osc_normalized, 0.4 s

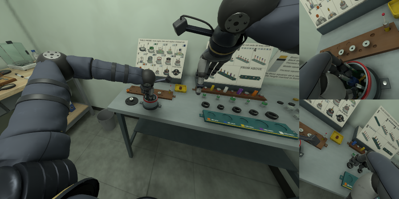R 495 7 270, 0 0 -100, 100 5 0, 96, tips 15 -12 123, 21 106 124, 4 106 125, -13 107 122, -28 104 102. L 589 243 58, 3 -5 -100, -86 -51 0, 14, tips 15 -26 124, 15 -68 125, 7 -44 66, -10 -42 58, -22 -41 53. Camera 128 36 449, 71 33 -62, 42 -91 0

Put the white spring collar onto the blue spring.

[0.000, 0.000, 0.000, 0.000, 0.000, 0.000, -1.00, 0.000, 0.000, 0.000, 0.000, 0.000, 0.000, 0.000, 0.000, 0.000, 0.000, 0.000, 0.000, 0.000, 0.000, 0.000, 0.002, 0.001, 0.220, 0.000, 0.000, 0.000, 0.69, 0.006, -0.001, 0.000, 0.000, 0.000, 0.000, -0.005, -0.003, 0.021, 0.001, -0.005, 0.021, -0.001, 0.006, 0.021]
